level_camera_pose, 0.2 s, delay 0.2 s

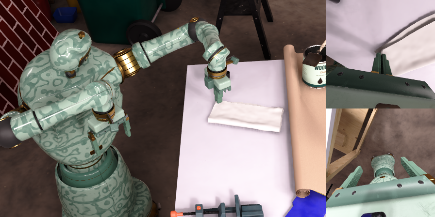R -315 1132 1146, 0 100 0, -78 0 -62, 110. L 46 1207 1395, -2 100 4, 42 4 -91, 3. Camera 2188, -9 66 75, 99 13 0
R421783536500600500422500438110 L511802599498600504542504409003

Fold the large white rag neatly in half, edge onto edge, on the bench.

L512805599498600504542504409005
